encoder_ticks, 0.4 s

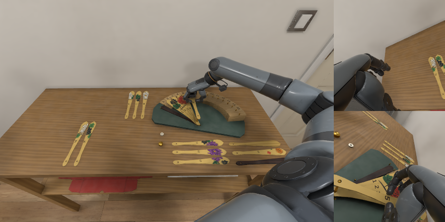R joints 27 79 -30 93 108 -59 -47, 563 -388 66, 0 -1 -100, 57 82 0, 5, tips 17 30 107, 25 61 109, 6 44 67, -13 42 60. L joints 25 61 7 129 60 -103 37, 516 319 295, 0 0 -100, -100 0 0, 96, tips 17 13 122, 29 -106 123, 6 -107 125, -18 -107 121. Torso joints 631. Base. Head -25 46. Camera 123 -34 567, 63 -29 -72, -42 -91 0
2350,2948,1712,3112,3272,1376,1511,5,17,30,107,25,61,109,6,44,67,-13,42,60,2328,2741,2124,3512,2732,879,2467,96,17,13,122,29,-106,123,6,-107,125,-18,-107,121,631,0,0,2048,1763,2571

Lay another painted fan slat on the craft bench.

2351,2958,1721,3118,3279,1368,1517,0,17,33,106,25,58,107,6,44,67,-13,42,60,2328,2741,2124,3512,2732,879,2466,96,17,13,122,29,-106,123,6,-107,125,-18,-107,121,631,0,0,2048,1763,2571
